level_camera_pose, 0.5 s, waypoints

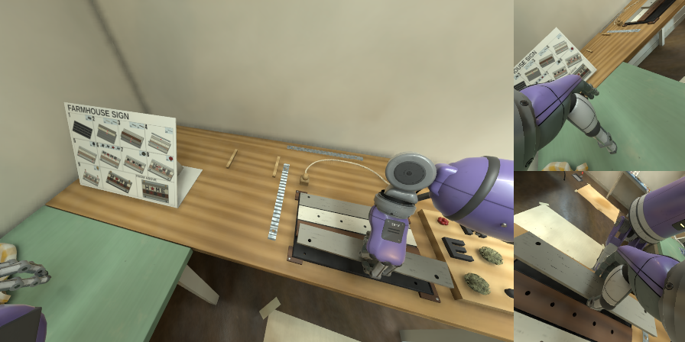R 272 437 138, 3 99 11, -28 12 -95, 46, tips 15 12 124, 24 73 125, 6 73 125, -10 43 56. L -458 392 28, 0 100 0, -50 0 -86, 96, tips 15 12 123, 21 -106 124, 4 -106 125, -13 -107 122. Base. Head 0 47. Camera 500, 0 73 69, 100 0 0
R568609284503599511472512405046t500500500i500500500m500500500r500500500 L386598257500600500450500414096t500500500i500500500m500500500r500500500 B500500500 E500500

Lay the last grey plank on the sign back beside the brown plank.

R569612283504599511475512404031t503536491i499483496m499483494
